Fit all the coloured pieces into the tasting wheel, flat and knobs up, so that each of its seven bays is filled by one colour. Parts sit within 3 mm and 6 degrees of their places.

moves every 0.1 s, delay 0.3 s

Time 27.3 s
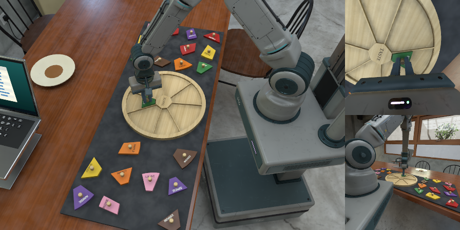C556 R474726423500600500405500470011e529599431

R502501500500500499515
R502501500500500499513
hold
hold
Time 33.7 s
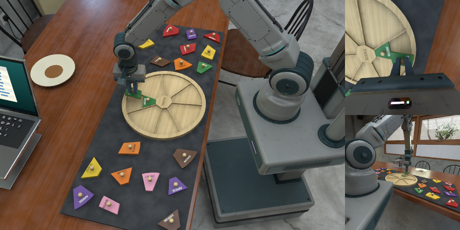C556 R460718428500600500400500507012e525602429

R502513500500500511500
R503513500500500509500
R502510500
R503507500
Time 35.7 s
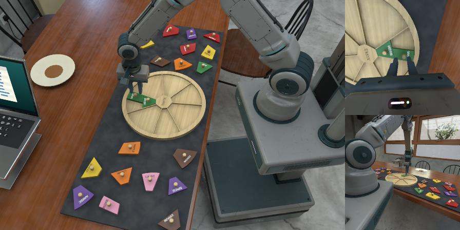C556 R464719431500600500402500518031e528600429

R543496526500541500507
R545498526500543499500
R545499526500543499500
R545499527500543500500
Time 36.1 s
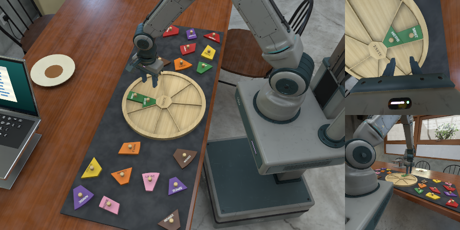C556 R481717441500600500425500567046e537592428

R546499527500543500500
R546500527500543499500
R545502527500543499500
R545502527500543499500
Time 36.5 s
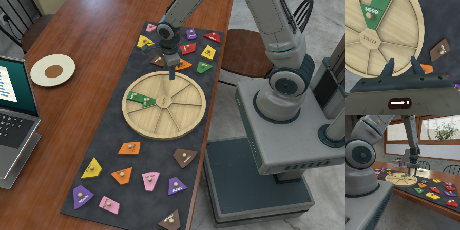C556 R500716453499600500482500598046e545587428

R544502526500542500500
R540505523500538500500
R534508520500532499500
R524511514500523499500
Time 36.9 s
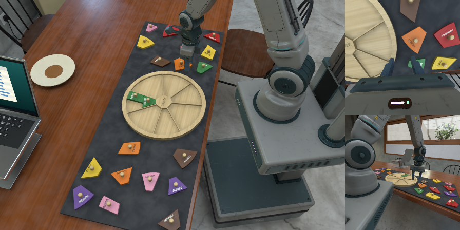C556 R520717464500600500546500589046e551584430

R515512509500514500500
R508508504500507500500
hold
R500500500
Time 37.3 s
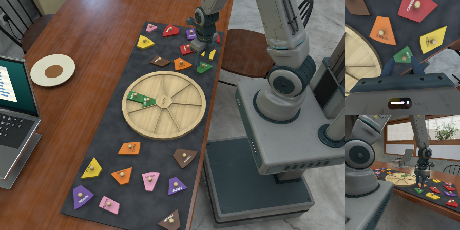C556 R531722471500600500575500566046e551586435

hold
R499502500
R499509498
R499516497
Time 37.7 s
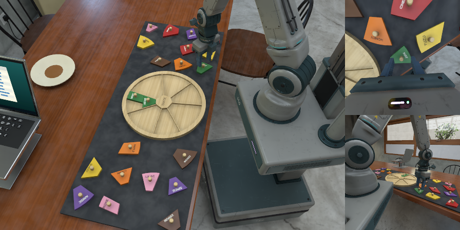C556 R532722471500600500576500565046e551586435

R500514498
R500508499500500500460
R500503499500500500460
R500501500500500500462
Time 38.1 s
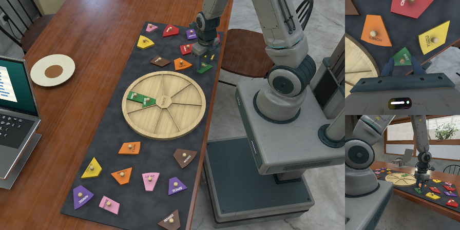C556 R531728470500600500576500565046e548589438

hold
R500498500
R500489500
R498479499500499500500
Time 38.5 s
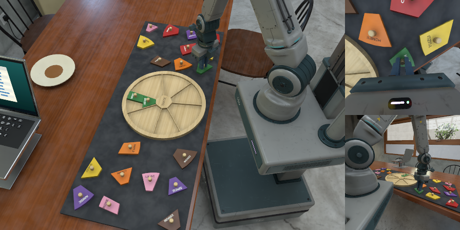C556 R531728470500600500576500565011e548590439

R493476495500494500500
R485478490500487500500
R474483483500479500500
R465487476500471500500
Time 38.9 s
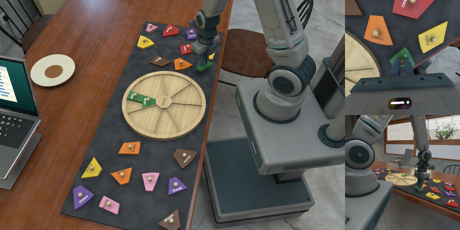C556 R529720469500600500572500569011e551586433

R458492471500465500500
R454496468500462500500
R453498466500461500500
R453499467500461500500
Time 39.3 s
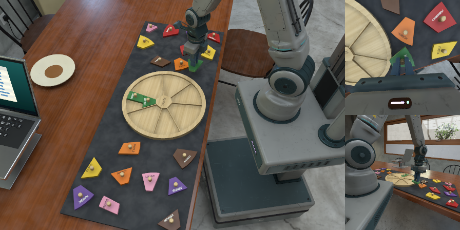C556 R516715460500600500540500592011e550583426

R453500467500460501500
R452500467499460501500
R453501467499461500500
R453502467500461500500
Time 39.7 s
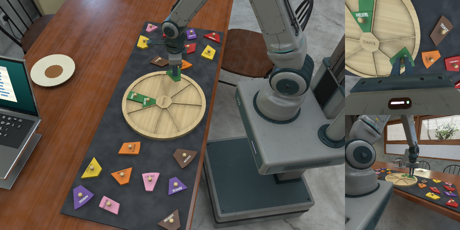C556 R493715443500600500474500596011e543586423

R453502467500461501500
R454502467500461501500
R459504471500465501500
R465505476500471501500
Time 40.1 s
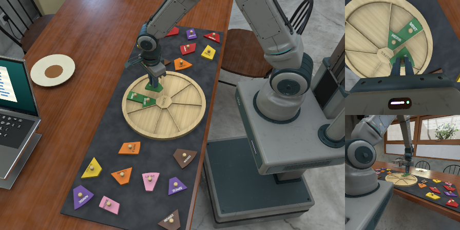C556 R472715429500600500424500565011e533593422

R475506483499479501500
R484506489499487500500
R492504495500494500500
hold
